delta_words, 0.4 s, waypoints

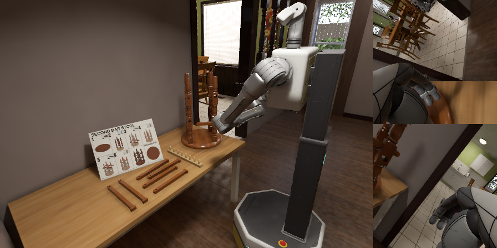R 509 609 1729, -27 94 21, -74 -34 58, 44, tips 14 21 134, 25 81 136, 6 81 135, -11 82 131. L 351 635 1470, -39 92 -3, 6 -1 -100, 44, tips 14 -20 134, 25 -81 135, 7 -81 135, -12 -81 131. Base. Camera 1411, -2 39 92, 100 4 0

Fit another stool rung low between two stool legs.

R left 1 down 1 open 1t500500500r499499500 L left 6 up 4 near 2 tipleft 2 open 1t500500500i501500500m500500500r500499500 B500499500
